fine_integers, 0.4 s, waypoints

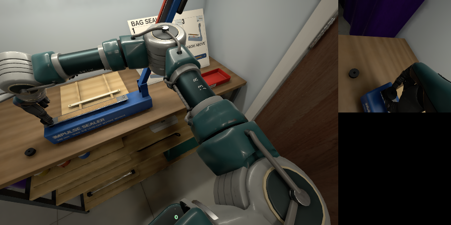R 596 105 101, 0 0 -100, 89 46 0, 14, tips 15 27 124, 15 68 126, 7 44 64, -10 41 58, -22 40 53. Base. Camera 115 -50 470, 51 -40 -77, -62 -79 0
59589,10471,10100,-16326,-26800,-18,1370,1550,2732,12439,1494,6817,12559,683,4387,6443,-962,4074,5827,-2160,4034,5288,0,0,0

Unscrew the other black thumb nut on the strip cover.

59558,10502,10012,-26179,-17392,-95,1716,1550,2432,12439,1514,6987,12573,683,4387,7047,-962,4075,6131,-2062,3826,5592,12,-2,1
